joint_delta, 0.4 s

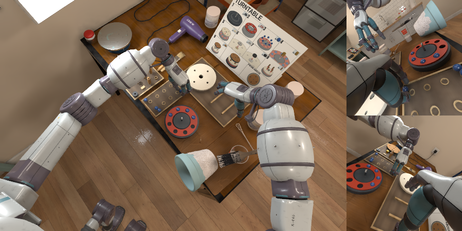R joints -50 137 88 72 117 -63 -44, 899 -215 904, 1 0 -100, 38 92 0, 119, tips 21 -14 151, 30 130 153, 6 130 154. L joints 103 18 -49 55 95 -86 -70, 902 32 788, -2 -14 -99, 13 98 -14, 22, tips 21 -37 153, 34 -79 155, 9 -79 155. Torso joints 281. Base. Camera 481 -184 1695, 29 18 -94, 51 -86 -1

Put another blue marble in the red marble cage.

R499501500498500500499500t501500500i500500500m500500500 L496499500496498503494497t500498501i500504500m500503500 B500500500
